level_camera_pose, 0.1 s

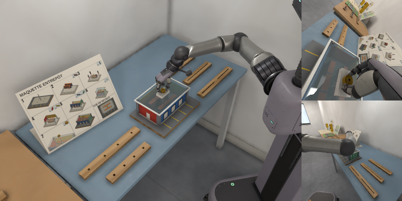R 52 942 1056, 2 100 0, -93 2 -38, 10, tips 11 24 104, 13 56 105, 5 37 53, -8 35 47. Base. Camera 1809, -1 69 72, 100 1 0
R513736514502600500407502462010t500500500i500500500m500500500r500500500 B500500500

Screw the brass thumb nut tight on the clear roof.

R513736514501600500402501521000t505511497i502487496
